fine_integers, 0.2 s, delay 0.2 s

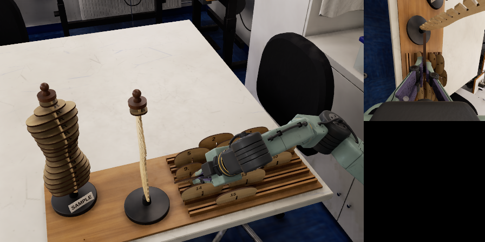R 207 608 203, 37 48 -80, 70 43 58, 4. Base. Camera -487 493 950, 76 18 -62, 23 -97 0
20675,60846,20293,13154,25571,9559,423,0,0,0

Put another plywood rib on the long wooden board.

22855,59367,14885,14775,27551,5809,3,6,0,-2
